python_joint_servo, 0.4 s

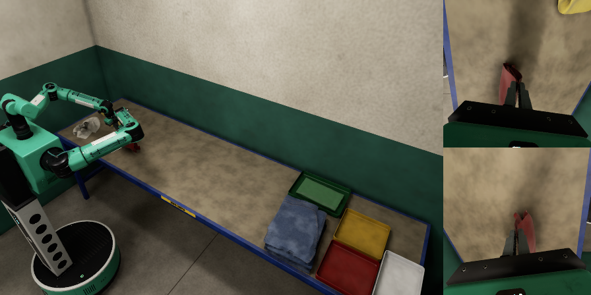R joints 98 24 -106 91 86 -72 -22, 661 -72 160, 21 0 -98, -98 0 -21, 6. L joints 102 23 -110 91 89 -69 -22, 661 77 160, 21 0 -98, 98 -1 21, 7. Torso joints 635. Base. Camera -437 -1599 1470, 64 44 -63, 56 -83 0
right.servo_j([1.716, 0.413, -1.846, 1.582, 1.498, -1.265, -0.377])
right.gripper.move(0.006)
left.servo_j([1.773, 0.406, -1.927, 1.587, 1.551, -1.207, -0.390])
left.gripper.move(0.007)
torso.move(0.635)
base.move(0.000, 0.000, 0.000)

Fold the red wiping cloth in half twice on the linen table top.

right.servo_j([1.719, 0.447, -1.865, 1.720, 1.401, -1.242, -0.249])
right.gripper.move(0.008)
left.servo_j([1.783, 0.442, -1.949, 1.727, 1.448, -1.181, -0.259])
